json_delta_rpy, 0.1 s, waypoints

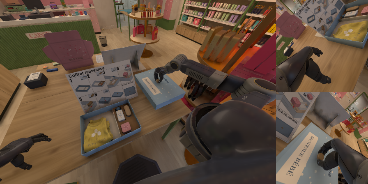R 513 -402 149, 0 -1 -100, 100 -3 0, 18, tips 15 27 124, 24 61 126, 6 61 125, -10 43 56, -22 42 51. L 366 345 115, 1 0 -100, -86 52 0, 91, tips 15 6 124, 24 -100 125, 6 -99 125, -10 -40 66, -22 -39 59. Base. Head -26 49. Camera 103 -35 615, 59 -29 -75, -44 -90 0

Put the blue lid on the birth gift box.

{"right": {"position": {"x": -36.1, "y": 1.1, "z": 9.0}, "rotation": {"roll": 0.6, "pitch": -0.1, "yaw": 0.0}, "grip": 0.04, "thumb": {"thumb_x": 3.1, "thumb_y": 27.3, "thumb_z": -9.6}, "index": {"index_x": -2.5, "index_y": -14.7, "index_z": -5.2}, "middle": {"middle_x": -0.1, "middle_y": -11.3, "middle_z": -5.2}, "ring": {"ring_x": -0.4, "ring_y": -0.4, "ring_z": 0.1}, "little": {"little_x": 0.9, "little_y": -1.3, "little_z": 1.0}}, "left": {"position": {"x": 0.2, "y": 0.2, "z": 0.0}, "rotation": {"roll": 0.3, "pitch": 0.0, "yaw": 0.2}, "thumb": {"thumb_x": 0.1, "thumb_y": 0.1, "thumb_z": 0.0}, "middle": {"middle_x": 0.0, "middle_y": -0.2, "middle_z": 0.0}, "ring": {"ring_x": 0.0, "ring_y": 0.0, "ring_z": 0.1}, "little": {"little_x": 0.6, "little_y": 0.2, "little_z": -0.6}}, "base": {"forward": 0.3, "left": -0.2, "turn_left": 0.0}}
